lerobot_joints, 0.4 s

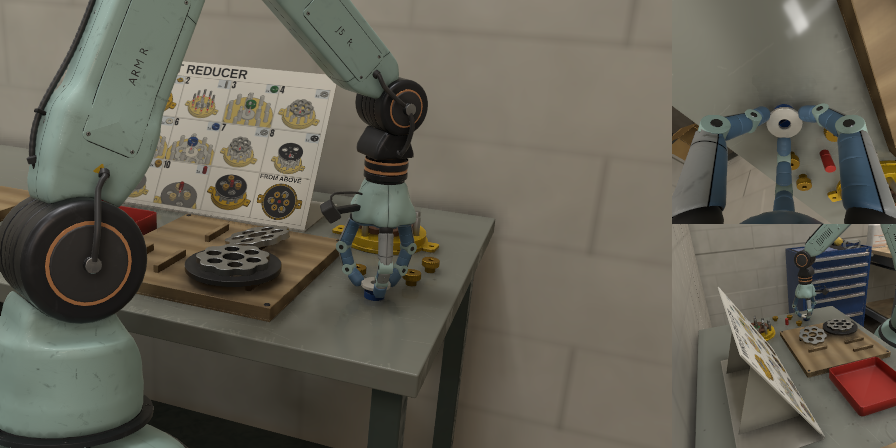R joints 54 12 116 13 46 -67, 235 -332 26, 1 0 -100, 100 8 1, 37, tips 0 -27 146, 24 13 146, -22 13 146. Torso joints 154. Base. Camera -703 -244 409, 95 -3 -31, -1 -100 6
{"j1.pos": 54.1, "j2.pos": 11.7, "j3.pos": 115.9, "j4.pos": 13.2, "j5.pos": 46.2, "j6.pos": -67.4, "grip.pos": 26, "thumb_x.pos": 0.0, "thumb_y.pos": -26.6, "thumb_z.pos": 146.2, "index_x.pos": 24.2, "index_y.pos": 13.3, "index_z.pos": 146.4, "middle_x.pos": -22.3, "middle_y.pos": 12.9, "middle_z.pos": 146.1, "t1.pos": 153.5, "forward.pos": 0.0, "left.pos": 0.0, "turn_left.pos": 0.0}

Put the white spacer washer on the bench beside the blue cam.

{"j1.pos": 53.9, "j2.pos": 12.6, "j3.pos": 116.3, "j4.pos": 13.2, "j5.pos": 45.0, "j6.pos": -67.4, "grip.pos": 30, "thumb_x.pos": 0.0, "thumb_y.pos": -30.0, "thumb_z.pos": 146.3, "index_x.pos": 27.5, "index_y.pos": 14.6, "index_z.pos": 146.4, "middle_x.pos": -25.6, "middle_y.pos": 14.0, "middle_z.pos": 146.1, "t1.pos": 153.5, "forward.pos": -0.2, "left.pos": -0.1, "turn_left.pos": 0.0}
